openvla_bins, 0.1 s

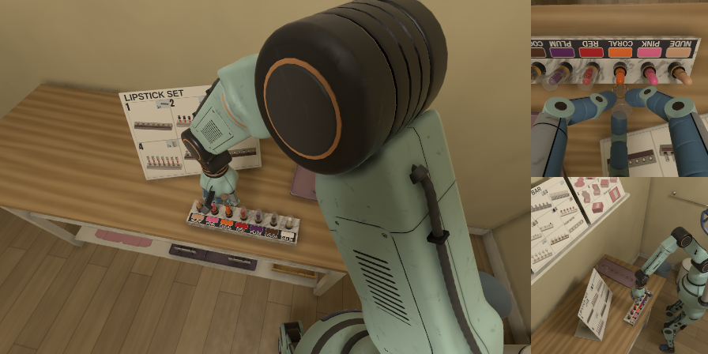R -114 60 694, 0 54 84, -75 -56 36, 15, tips 0 -12 145, 13 8 146, -16 9 146. Base. Head -3 56. Camera 746, 0 -56 -83

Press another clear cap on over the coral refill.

128 129 130 128 128 128 0 128 128 128 128 128 128 128 128 128 128 128 128 128 128
